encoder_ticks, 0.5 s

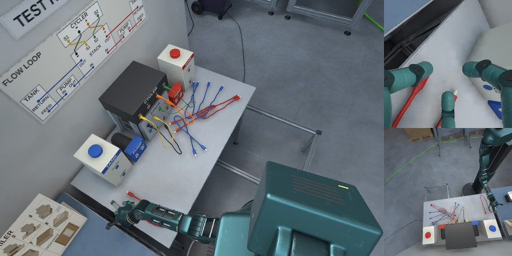R joints -86 21 63 32 -49 47, 113 587 893, 30 75 -59, 91 -4 40, 44, tips 0 -31 152, 26 15 152, -26 15 153. Torso joints 792. Base. Camera -9 102 2055, 47 18 -86, 26 -96 -6
1070,2289,2759,2413,1486,2586,44,0,-31,152,26,15,152,-26,15,153,792,0,0,2048

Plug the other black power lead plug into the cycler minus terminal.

1070,2284,2783,2404,1471,2599,43,0,-30,152,26,14,152,-26,15,153,792,0,0,2048
